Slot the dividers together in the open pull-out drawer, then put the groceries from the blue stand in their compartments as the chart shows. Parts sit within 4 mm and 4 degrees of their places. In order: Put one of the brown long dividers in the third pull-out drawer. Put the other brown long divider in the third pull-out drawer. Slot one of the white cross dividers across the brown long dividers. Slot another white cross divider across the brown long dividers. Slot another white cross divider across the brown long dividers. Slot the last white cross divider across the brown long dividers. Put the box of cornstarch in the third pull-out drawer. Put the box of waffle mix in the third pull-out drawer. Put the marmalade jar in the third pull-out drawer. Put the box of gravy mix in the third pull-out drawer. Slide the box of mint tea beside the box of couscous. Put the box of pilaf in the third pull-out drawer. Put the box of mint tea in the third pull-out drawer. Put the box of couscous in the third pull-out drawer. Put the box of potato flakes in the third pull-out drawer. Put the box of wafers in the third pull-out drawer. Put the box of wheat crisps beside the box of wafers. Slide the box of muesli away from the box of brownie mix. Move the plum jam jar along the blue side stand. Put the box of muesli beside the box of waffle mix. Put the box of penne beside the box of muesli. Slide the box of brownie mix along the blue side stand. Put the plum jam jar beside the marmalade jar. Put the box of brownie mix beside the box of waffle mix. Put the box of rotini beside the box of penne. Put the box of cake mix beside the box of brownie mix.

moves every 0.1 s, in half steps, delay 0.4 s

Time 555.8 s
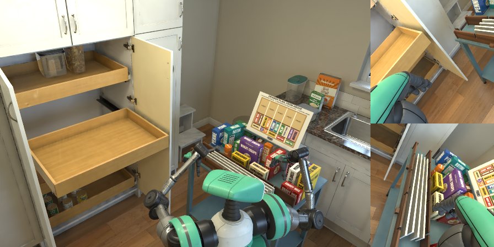C530 R637765578500600500464500593096t515488623i521606624m504606625r487607622l472604602e666784513 L522761576500600500537500407096t515512623i521394624m504394625r487393622l472396602e475763512

hold
R500494500 L500494500
R500484498e496488502 L500482498e500482496
R500468498e494476501 L500468498e505468493
R500454496502500500500e494460499 L500454496502500500500e511460489
R500448496e498452500 L500448496e517460490
R500442498e500446502 L500440498e519456492
R500446500e502446500 L500446500e517456492
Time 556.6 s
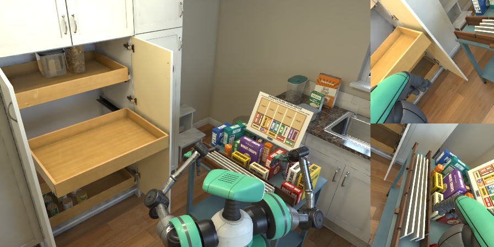C530 R637763579500600500464500593096t515488623i521606624m504606625r487607622l472604602e666783513 L522759577500600500537500407096t515512623i521394624m504394625r487393622l472396602e475762512

R500454502e500452498 L500454500e513460491
R500456500e500456496 L500458500e511462491
R500460500e498460496 L500460500e511464491
R500458500e498456498 L500458500e511462491
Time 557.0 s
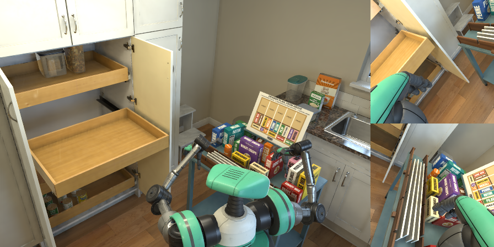C530 R637751578500600500464500593096t515488623i521606624m504606625r487607622l472604602e666774514 L522747576500600501537501407096t515512623i521394624m504394625r487393622l472396602e478753510

R500458500e498456498 L500460500e511462491
R500456500e498456498 L500458502e511460493
R500460500e498458498 L498462502e511464493
R498458502e498456498 L500458500e513464495
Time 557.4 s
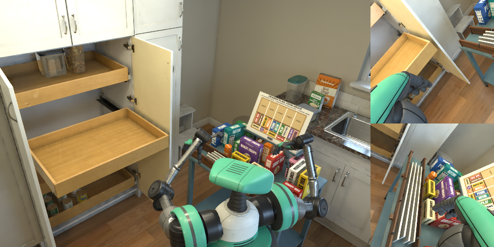C530 R637743578500600500464500593096t515488623i521606624m504606625r487607622l472604602e666764513 L522739576500600500537500407096t515512623i521394624m504394625r487393622l472396602e481745508

R498462502e498458498 L500462500e515468494
R500468500e495464495 L500468500e513472493
R500480500e492478497 L498482500e513484493
Re494492499 L500494500e510498497
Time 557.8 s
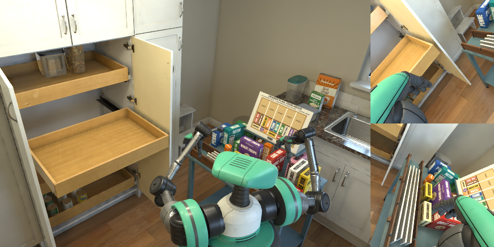C530 R637734578500600500464500593096t515488623i521606624m504606625r487607622l472604602e665755513 L522730576500600500537500407096t515512623i521394624m504394625r487393622l472396602e483737507

R498500502498500500500 Le508504501
hold
hold
hold
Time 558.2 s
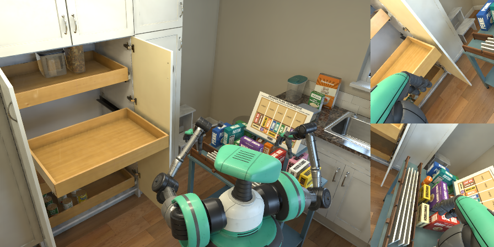C530 R637728578500600500464500593096t515488623i521606624m504606625r487607622l472604602e665748512 L522725576500600500537500407096t515512623i521394624m504394625r487393622l472396602e486731505

R476492497502492500500e513486495
R450486496504482502500e525468489
R424482497506474503500e536448486 L498498500
R409480499506468503500e533440494
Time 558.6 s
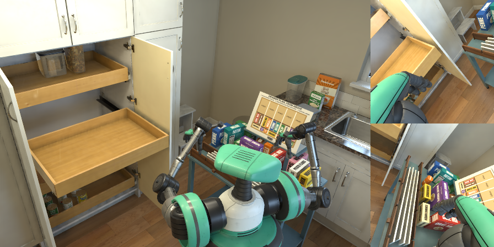C530 R637729579500600499464501593096t515488623i521606624m504606625r487607622l472604602e664748512 L522725577500600500537500407096t515512623i521394624m504394625r487393622l472396602e487732505

R400480498505466505500e521438509
R398478498507466505500
R402478499507466505500
R408480497505466505500
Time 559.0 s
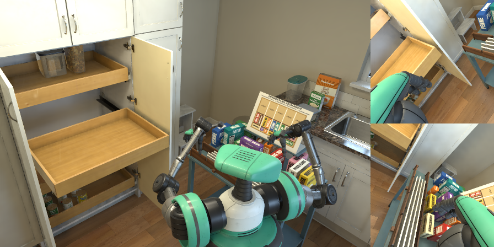C530 R626726578499600502452498588096t515488623i521606624m504606625r487607622l472604602e669742511 L522725576500600501537500407096t515512623i521394624m504394625r487393622l472396602e486732505

R424482497505472505500
R444486497504482504500
R470492498502490504500
R490496501502496504500
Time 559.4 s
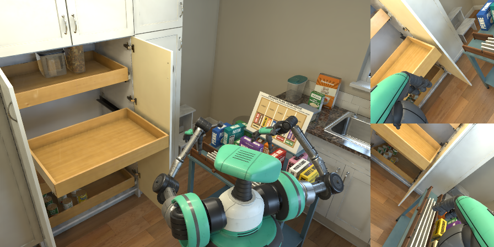C530 R605722579496600505432494573096t515488623i521606624m504606625r487607622l472604602e673728513 L522725577500600501537500407096t515512623i521394624m504394625r487393622l472396602e486732505

hold
hold
hold
hold
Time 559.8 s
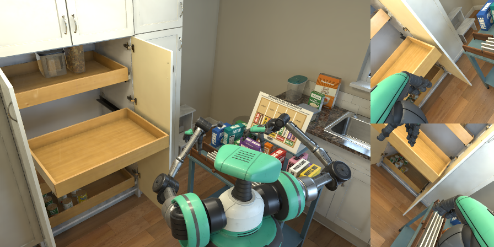C530 R596721578494600506424492565096t515488623i521606624m504606625r487607622l472604602e675711512 L522725576500600501537500407096t515512623i521394624m504394625r487393622l472396602e486732505

R498496498
hold
hold
hold
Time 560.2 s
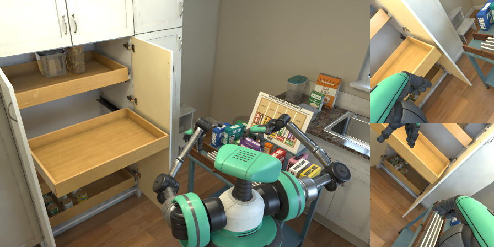C530 R596721579493600506424491564096t515488623i521606624m504606625r487607622l472604602e675713512 L522725577500600501537500407096t515512623i521394624m504394625r487393622l472396602e486732505

hold
L492500499498502500500
L480502500500506500500
L464502500500510502500e467502488
L452504498502514502500e454504481
L438504495502518502500e443504473
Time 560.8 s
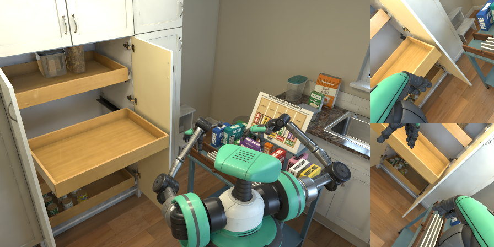C530 R596720578493600506424491564096t515488623i521606624m504606625r487607622l472604602e675712512 L522725577500600501537500407096t515512623i521394624m504394625r487393622l472396602e486732505

L427502491504522502500e434506464
L415502484504524502500e425506455
L408504477506526503500e420508444
L401506468506526503500e417508434
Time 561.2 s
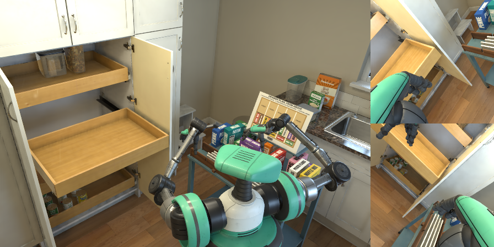C530 R596720578493600506424491564096t515488623i521606624m504606625r487607622l472604602e675712512 L515726577499600500531501405096t515512623i521394624m504394625r487393622l472396602e481732503

L394506457504524500500e419510422
L388510443504520496500e420512408
L386512428505514493500e424512392
L385514416503508488500e433514381
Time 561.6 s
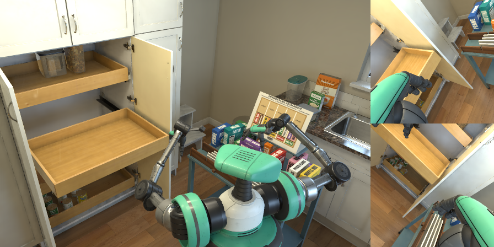C530 R596720578493600506424491564096t515488623i521606624m504606625r487607622l472604602e675712512 L499727574497600504514504401096t515512623i521394624m504394625r487393622l472396602e466734494

L390510405501504488500e444510377
L399506398501502490500e454500376
L415496397501502492500e464488377
L433486402500502496500e473474386
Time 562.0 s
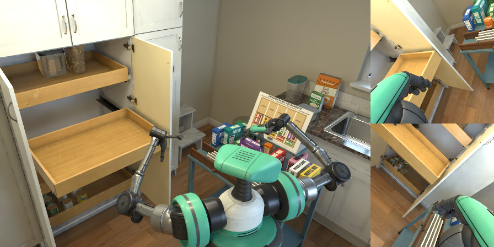C530 R596720578493600506424491564096t515488623i521606624m504606625r487607622l472604602e675712512 L476729564500600508500508400096t515512623i521394624m504394625r487393622l472396602e449736476

L454478410500504500500e482464397
L471474422500504504500e488458412
L484470434497506506500e492454427
L494474447497508506500e497456443
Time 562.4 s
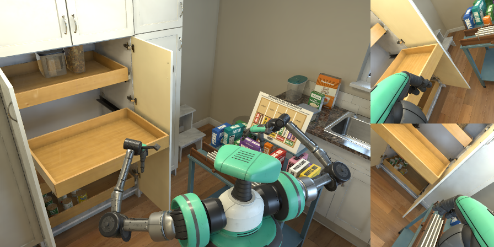C530 R595720578493600506424491564096t515488623i521606624m504606625r487607622l472604602e675712512 L456730544507599510498510401096t515512623i521394624m504394625r487393622l472396602e439737450

L503478460497508506500e499458456
L507480471497506506500e500464466
L507486479498504504500e501472478
L503492488e501484490
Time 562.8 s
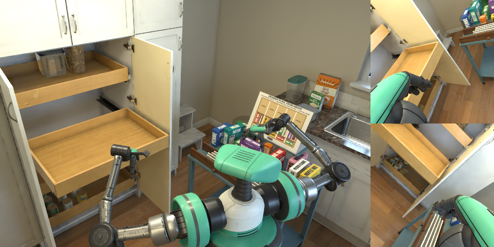C530 R596720578493600506424491564096t515488623i521606624m504606625r487607622l472604602e675712512 L448725528505599511495511401096t515512623i521394624m504394625r487393622l472396602e436728431

L500496496500502502500
hold
L500502500
hold
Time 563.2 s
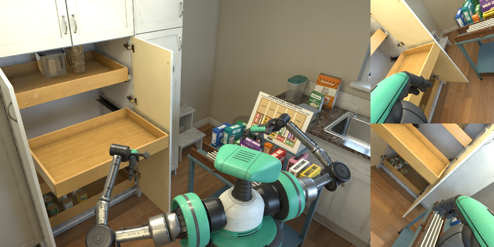C530 R596720578493600506424491564096t515488623i521606624m504606625r487607622l472604602e675712512 L449721521501600509490509401096t515512623i521394624m504394625r487393622l472396602e436721423

hold
B502501497
B506504491
B510507485
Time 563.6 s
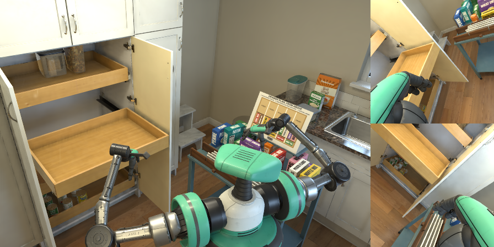C530 R596720578493600506424491564096t515488623i521606624m504606625r487607622l472604602e675713512 L449721520501600509489509401096t515512623i521394624m504394625r487393622l472396602e436721423

B514509479
B519511472
B523514465
B527517460
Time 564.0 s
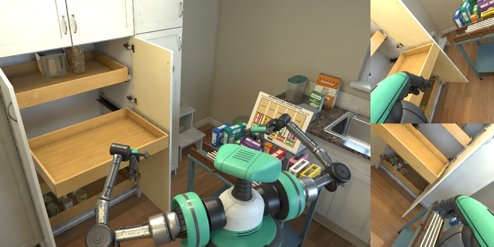C530 R597720578493600506425490565096t515488623i521606624m504606625r487607622l472604602e675712512 L449720522501600509488509401096t515512623i521394624m504394625r487393622l472396602e434721425

B530518455
B534520449
B537522444
B541524440
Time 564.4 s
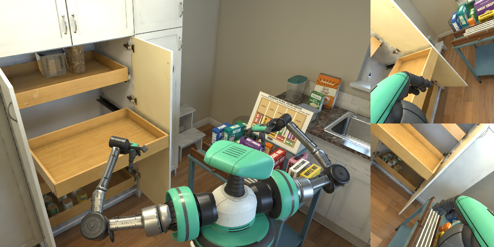C530 R599720580493600507430490571096t515488623i521606624m504606625r487607622l472604602e672713508 L447721535501600509480509402096t515512623i521394624m504394625r487393622l472396602e426721439

B544525437
B546526433
B547527430
B549528428
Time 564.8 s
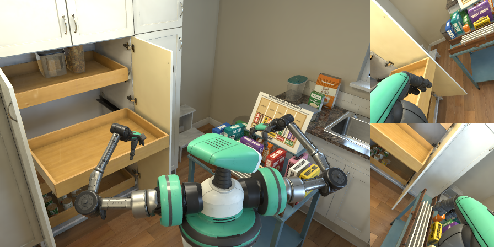C530 R604720583494600508441490580096t515488623i521606624m504606625r487607622l472604602e666713501 L448721560503600509467509406096t515512623i521394624m504394625r487393622l472396602e413721468

B550529426
B551529425
B551529425
B551529426
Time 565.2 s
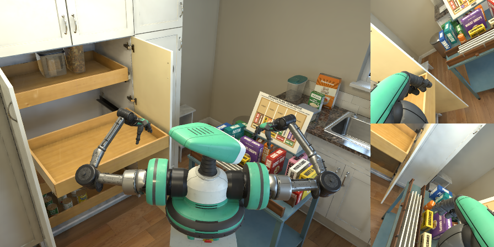C530 R612720587496600509459491591096t515488623i521606624m504606625r487607622l472604602e654713493 L454721598505600508447509415096t515512623i521394624m504394625r487393622l472396602e400721521

B551528426
B550528427
B548527429
B546527432
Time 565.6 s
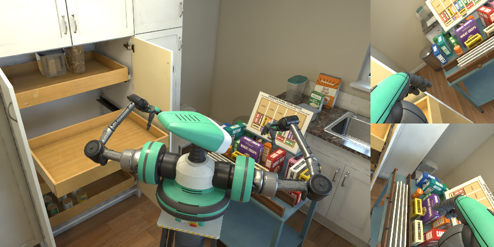C530 R620720589498600509477491597096t515488623i521606624m504606625r487607622l472604602e645713489 L467721628506600507433509427096t515512623i521394624m504394625r487393622l472396602e399721557

B544525435
B542524438
B539523442
B536522447
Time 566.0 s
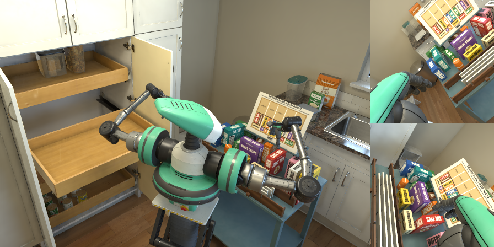C530 R629720589500600509497491600096t515488623i521606624m504606625r487607622l472604602e633713486 L488721660507600505419509442096t515512623i521394624m504394625r487393622l472396602e406721604

B532519452
B529517457
B525515462
B521513469
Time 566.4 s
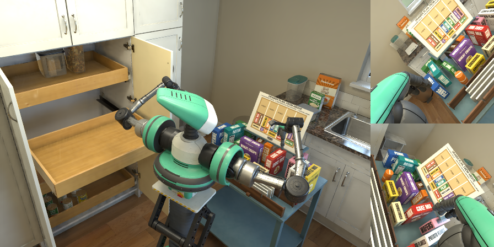C530 R636720588502600509515491598096t515488623i521606624m504606625r487607622l472604602e622713485 L510721682508600504410509458096t515512623i521394624m504394625r487393622l472396602e420721642

B516510475
B512508482
B508505488
hold
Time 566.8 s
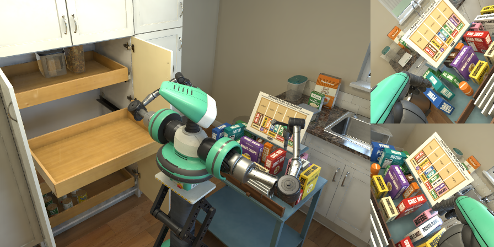C530 R642720586503600509527491596096t515488623i521606624m504606625r487607622l472604602e614713486 L528721696508600503405509469096t515512623i521394624m504394625r487393622l472396602e434721667

hold
hold
hold
hold
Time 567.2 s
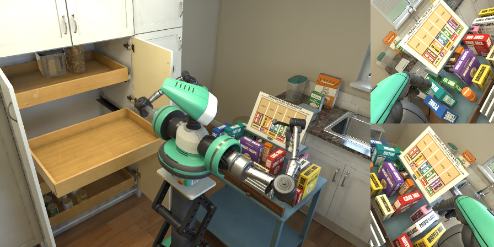C530 R644720585503600509533491594096t515488623i521606624m504606625r487607622l472604602e611713487 L537721701509600502404509475096t515512623i521394624m504394625r487393622l472396602e441721678

hold
hold
hold
hold
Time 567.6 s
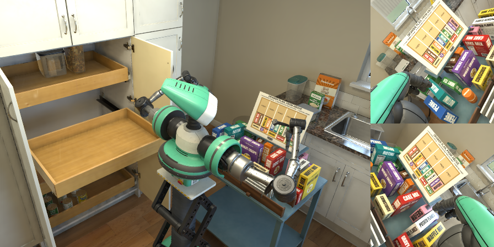C530 R644720584503600509533491594096t515488623i521606624m504606625r487607622l472604602e611713487 L537721700509600503404509475096t515512623i521394624m504394625r487393622l472396602e441721677

hold
Li498500500m500512501r500507501l500501501
Li496500500m500543488r500533498l502518507
Li495500500m501558464r502561474l505549500
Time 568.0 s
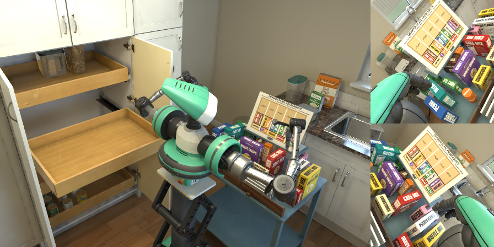C530 R644720585503600509533491594096t515488623i521606624m504606625r487607622l472604602e611713487 L537721701509600503404509475096t515512623i521394624m504394625r487393622l472396602e441721677

Lm502543455r502554453l507562474
Li498500500m502519466r504529453l505542454
Lm501504486l504515462
Lm500502493l501501483
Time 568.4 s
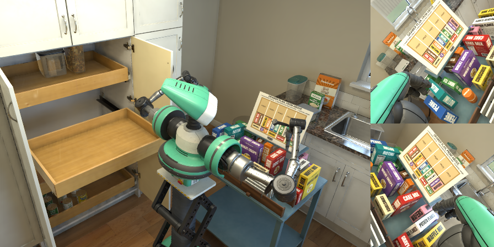C530 R644720585503600509533491594096t515488623i521606624m504606625r487607622l472604602e611713487 L537721700509600503404509475094t515512623i519394624m504412624r487406623l472401605e441721677

Lm500500496l500499494
Lm500500497r500500498
Ri498500500m500488501r500494501l500499501 Lr500500498l500499497
Ri496500500m500457488r500467498l502482507 Lr500500498
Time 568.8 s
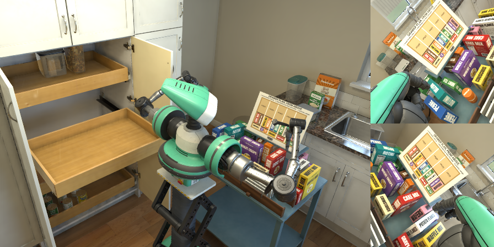C530 R644720585503600509533491594096t515488623i521606624m504606625r487607622l472604602e611713487 L537721700509600503404509475072t515512623i515395624m506456579r490460572l479462567e441721677

Ri495500500m501442464r502439474l505451500 Lr500500498
Rm502457455r502446453l507438474
Ri498500500m502481466r504471452l505458454
Rm501496486r502495473l504485462 Lr500499499
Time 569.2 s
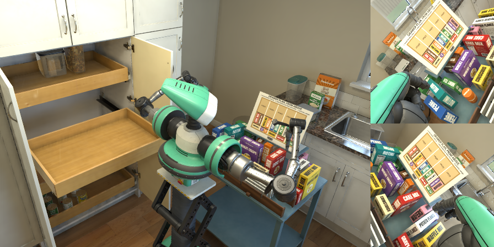C530 R644720585503600509533491594096t515488623i520606624m504598626r488602622l472603603e611713487 L537721700509600503404509475072t515512623i515394624m506456575r490460568l478461560e441721677

Rm500498493r500499492l500501482
Rm500500496r500500495l501501493
R498512500500502500500t500505501i500495501m500500497 L500512498500498500500t500495501i500504501
R496538500500508500500t500510502i500490502 L503538494500494502500t500490502i500510502
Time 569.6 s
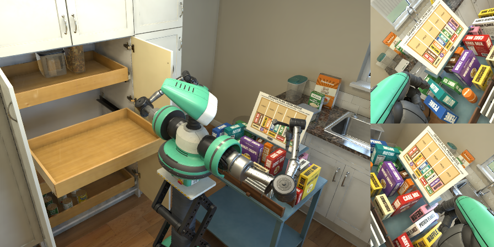C530 R644720585503600509533491594072t515488623i516604624m506545582r490541578l478539580e611713487 L537721700509600503404509475072t515512623i515394624m506456575r490460567l479461560e441721677

R494570501498512502500t500512501i500488501 L505568489500490502500t500489501i500511501
R494592501496516502500t500513500i500487500 L508588485498486502500t500487500i500513500
R492604503496518502500t500510500i500489500 L506602483498482502500t500490500i500511500
R490608503496518502500t500511500i500488500 L506606483498482504500t500489500i500512500
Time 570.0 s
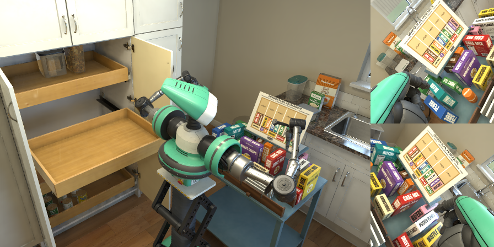C530 R644721585503600509533491594070t515489623i515604624m506544575r490540567l479539560e611714487 L537721700509600503404509474070t515511623i515396624m506456575r490460566l479461560e441721677

R488608501496518502500t500512500i500488500 L504606482500482504500t500488500i500512500
R488608501496520502500t500511500i500488500e461550487 L506604483500484504500t500489500i500512500
R490608503498520502500t500510500i500488500e461540487 L506606483498482504500t500490500i500512500
R490608503498518502500t500509500i500489500 L506606483498482502500t500491500i500511500
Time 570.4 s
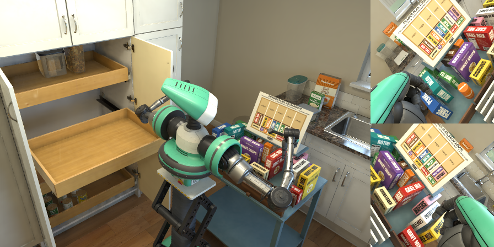C530 R642738585503600507543492590046t515505625i515587625m506544575r490540566l479539560e609734490 L538738698507600502407508465047t515496625i515412625m506456575r490460566l479461560e441735674

R492608503498518502500t500509500i500495500 L506606483500482502500t500491500i500505500
R490610503496520502500t500502499i500496499 L506606483500484502500t500498500
R490608501496520502500t501514496i502483495m500500498r500500498l500500498 L506606485500482504500t501491498i501511497m500500499r500500499l500500499
R490608501498518502500t500503500i500499500m500500499r500500499l499500500 L506608485498482504500t500498500i500502500m500500499r500500499l501500500
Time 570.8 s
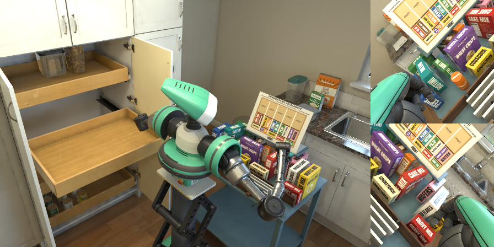C530 R640761585502600504555495584026t515518625i516572626m506544575r490540566l479539560e602745488 L539760694504600501412504453026t515483625i516427626m506456575r490460566l479461560e439746666

R492608503498518502500t501510498i501493498m500500499r500500499l500500499 L506606485498484502500t500494499i500505499
R492606503498518502500t499495501i498508502m500500501r500500501l500500501 L504602484500484502500t501483495i502514495m500500498r500500498l500500498
R492594501498514500500t499497501 L503590488500488502500t499499500i499500500m500500501r500500501l500500501
R494574499 L503574492t499505501i498493502m500500501r500500501l500500501
